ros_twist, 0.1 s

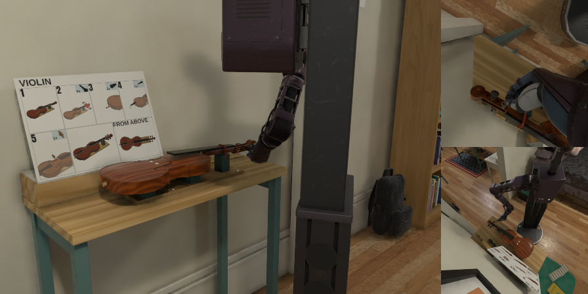R 165 -440 894, 69 -72 -3, -2 2 -100, 3, tips 12 31 104, 20 46 105, 5 47 105, -9 36 47, -18 35 43. Base. Camera -152 895 1248, 30 -92 -24, -95 -31 -1

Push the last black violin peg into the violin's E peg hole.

twist: {linear: {x: 0.017, y: -0.012, z: -0.034}, angular: {x: 0.00, y: 0.00, z: 0.00}}
gripper: {position: 0.000}
thumb: {thumb_x: 0.000, thumb_y: 0.000, thumb_z: 0.000}
index: {index_x: 0.000, index_y: 0.000, index_z: 0.000}
middle: {middle_x: 0.000, middle_y: 0.000, middle_z: 0.000}
ring: {ring_x: 0.000, ring_y: 0.000, ring_z: 0.000}
little: {little_x: 0.000, little_y: 0.000, little_z: 0.000}
cmd_vel: {linear: {x: 0.000, y: 0.000}, angular: {z: 0.00}}
